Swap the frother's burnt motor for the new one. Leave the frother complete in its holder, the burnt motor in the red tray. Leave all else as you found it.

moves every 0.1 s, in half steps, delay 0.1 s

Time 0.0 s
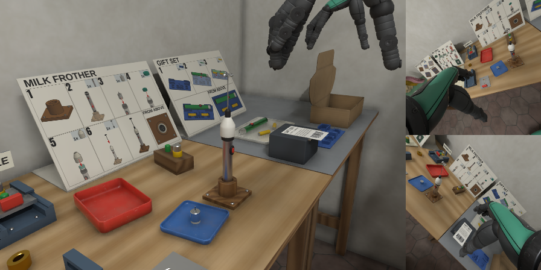C519 R576512441500600500407500537096t515488623i521606624m504606625r487607622l472604602e682475448 L534509343500600500593500463096t515512623i521394624m504394625r487393622l472396602e550512266

hold
B502500497
B508501491
B517502482
B525503473
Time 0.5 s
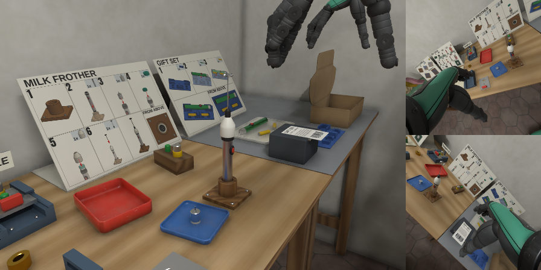C519 R577511442500600500408500538096t515488623i521606624m504606625r487607622l472604602e682475448 L533508345500600500592500461096t515512623i521394624m504394625r487393622l472396602e548512267

L492504503 B532503466
B536504460
B539504457
B539504457
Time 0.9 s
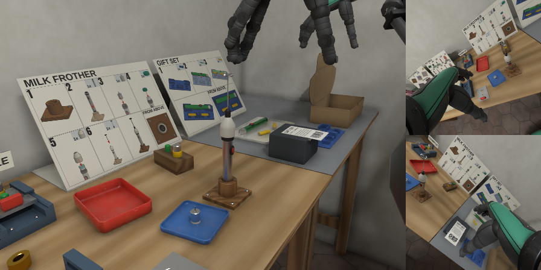C519 R575512453500600500412500547096t515488623i521606624m504606625r487607622l472604602e681475448 L522509361500600500588500452096t515512623i521394624m504394625r487393622l472396602e532512280

B538503459
B534503463
B528503469
B521502477
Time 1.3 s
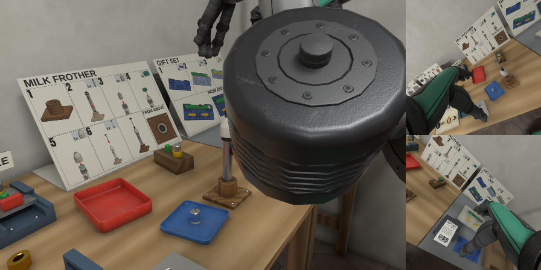C519 R575512466500600499418501557096t515488623i521606624m504606625r487607622l472604602e680475448 L513509380500600500582500443096t515512623i521394624m504394625r487393622l472396602e513512299

B512501486
hold
hold
R505496496
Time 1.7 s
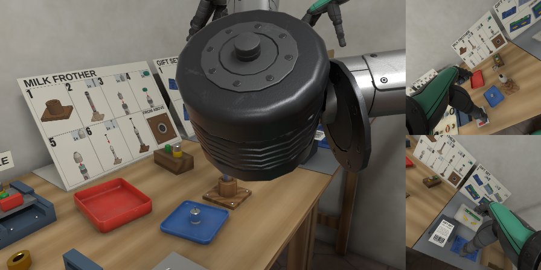C519 R576512469500600499420501559096t515488623i521606624m504606625r487607622l472604602e680475449 L511509386500600500580500440096t515512623i521394624m504394625r487393622l472396602e506512307

hold
hold
hold
hold
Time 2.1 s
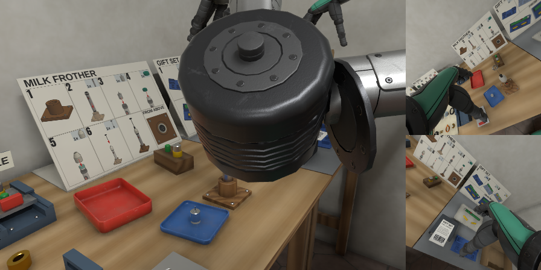C519 R576512469500600500420500559096t515488623i521606624m504606625r487607622l472604602e680475449 L511509385500600500580500440096t515512623i521394624m504394625r487393622l472396602e506512307

hold
Rm500499500
Ri498500500m500488501r500494501l500499500
Ri496500500m500457488r500467498l502482507
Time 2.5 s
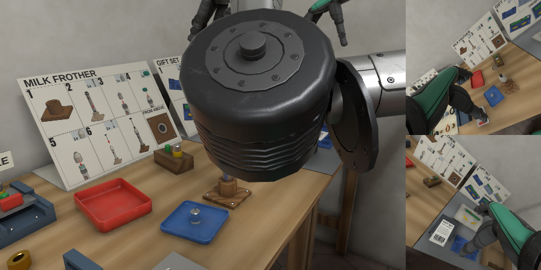C519 R576512469500600500420500559096t515488623i521606624m504606625r487607622l472604602e680475449 L511509385500600500580500440096t515512623i521394624m504394625r487393622l472396602e506512307

Ri495500500m502442464r502438474l505451500
Rm502455454r502444453l507437475
Ri498500500m502479465r503468451l505455455
Rl503483458
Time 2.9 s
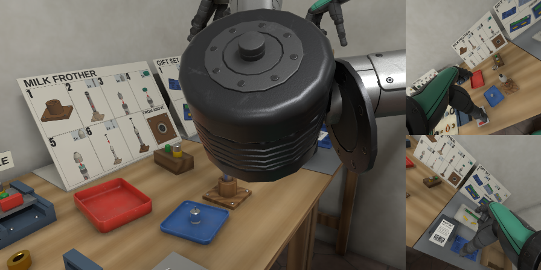C519 R576512469500600500420500559072t515488623i516604624m506546586r490542588l477545593e680475449 L511509385500600500580500440096t515512623i521394624m504394625r487393622l472396602e506512307

Rm500498493r500499490l500499479
Rm500500495l501500496
Rr501500498l501500498e500490496
Re501464482
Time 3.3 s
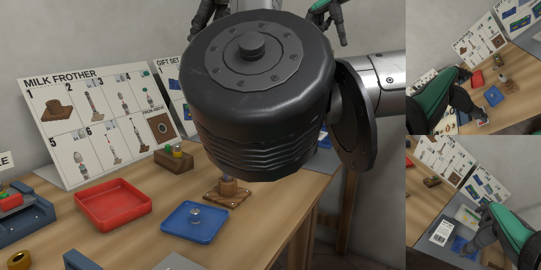C519 R576512469500600500420500559072t515488623i516605624m506544575r490540570l479538562e680475449 L511509385500600500580500440096t515512623i521394624m504394625r487393622l472396602e506512307

Rr500500498e502440469
Rr500500498e498430460
Re493428455
Rl500500499e488428452
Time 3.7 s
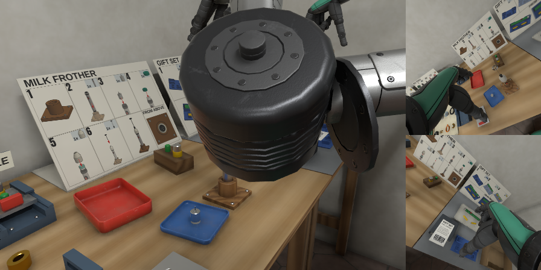C519 R576512469500600500420501559072t515488623i516605624m506544574r490540567l479539560e681465443 L511509385500600500580500440096t515512623i521394624m504394625r487393622l472396602e506512307

Rr500501499e485430450
Re478434449
R499500497499500502500t500503501i500498501e478446453
R492504491495500504500t500508501i500492501e487478481
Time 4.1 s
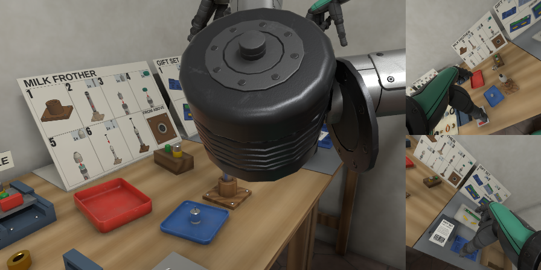C519 R576512469500600500420500559072t515488623i516605624m506544574r490540566l479539559e677451433 L511509385500600500580500440096t515512623i521394624m504394625r487393622l472396602e506512307

R481508485490502510500t500511501i500489501e499512513
R475514479486502513500t500511501i500488501e503524527
R473516478483502514500t500512500i500488500e499518522
R471516474482502515500t500512500i500487500
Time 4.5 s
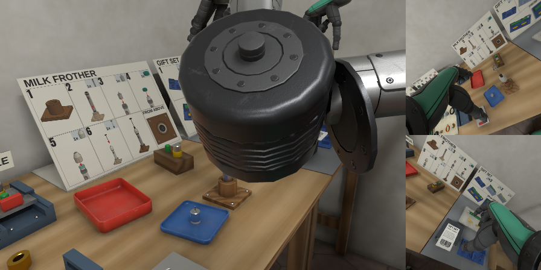C519 R572514465494600492420500560053t515500625i516593625m506544574r490540566l479539559e676450433 L511509385500600500580500440096t515512623i521394624m504394625r487393622l472396602e506512307

R468516471481504517500t500511500i500488500
R466516467480504519500t500511500i500488500
R465518469480504519500t500510500i500495500
R465520469478504519500t500503500i500495500
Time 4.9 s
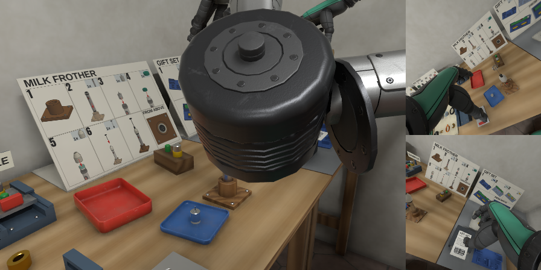C519 R565517459482596480422498562032t515514625i516577625m506544574r490540566l479539559e675453437 L511509385500600500580500440096t515512623i521394624m504394625r487393622l472396602e506512307

R463522468477504521500t500508499i500489499m500500499r500500499l500501499
R462522465477502521500t500499500i499498500m501500500r499500500l500501500
R462524462477502521500t500505499i500495499
R462524462477504521500t500499500i500504500m500500501r500500501l500500501e471496511
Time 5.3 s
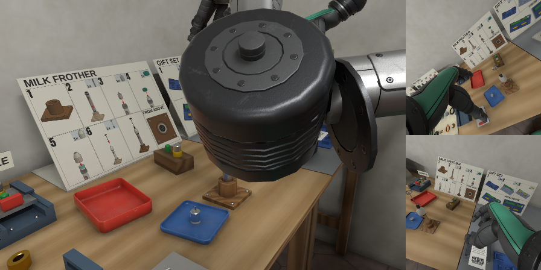C519 R557521452469588465423498564023t515519624i515571625m506544574r490540566l479539559e672456441 L511509385500600500580500440096t515512623i521394624m504394625r487393622l472396602e506512307

R461524464477504521500i500503500
R459524463477504521500
R459524463476504523500
R458524465477504521500
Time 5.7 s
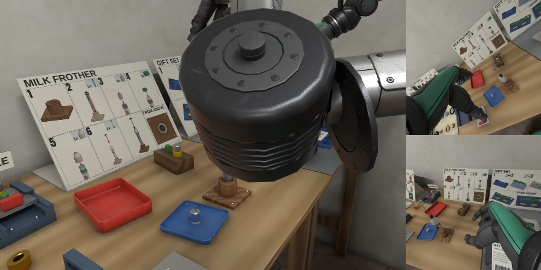C519 R548526444456576453425498566025t515519624i515574625m506544575r490540566l478539560e665455443 L511509385500600500580500440096t515512623i521394624m504394625r487393622l472396602e506512307

R458524465477504521500e428482501
R459524463477504521500e434498511
R461524464478504522500e445520524
R464522466479504520500e459532532
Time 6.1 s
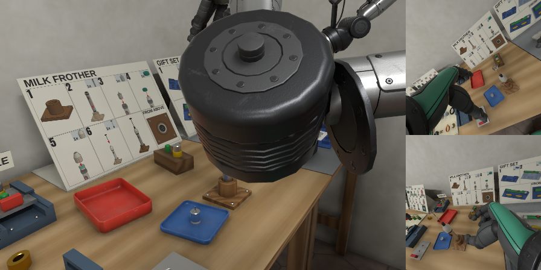C519 R539530436444560443427498569025t515519624i515574625m506544575r490540566l478539560e652452445 L511509385500600500580500440096t515512623i521394624m504394625r487393622l472396602e506512307

R467522470480504519500e459540532
R467522470480504519500e458540529
R467522470480504519500e457544528
R468520471481504517500e464550528
